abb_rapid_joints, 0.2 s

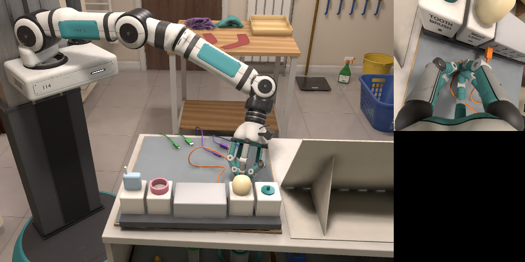R joints -30 77 38 139 -72 36, 771 225 904, 28 -56 -78, -96 -22 -19, 7, tips 0 -11 143, 9 -4 143, 6 8 143, -3 14 146, -12 -9 145. Torso joints 732. Base. Camera 1299 -414 1560, -64 56 -53, 67 75 0
MoveAbsJ [-29.7,77.2,38.2,138.7,-72.4,36.4], vmax, fine, tool0;
g_MoveTo 7.5;
Set_thumb [0.0,-11.2,143.5];
Set_index [9.2,-3.8,142.8];
Set_middle [6.2,7.5,142.6];
Set_ring [-3.4,13.8,145.7];
Set_little [-12.0,-8.8,145.2];
Set_torso [732.5];
Set_base [0.0,0.0,0.0];

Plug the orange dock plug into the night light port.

MoveAbsJ [-28.8,72.1,47.1,136.5,-66.0,35.0], vmax, fine, tool0;
g_MoveTo 0.0;
Set_thumb [0.0,-6.5,140.7];
Set_index [1.8,-1.1,138.2];
Set_middle [1.0,2.2,138.4];
Set_ring [0.4,-0.4,138.0];
Set_little [-0.5,0.0,137.8];
Set_base [0.1,0.0,0.0];
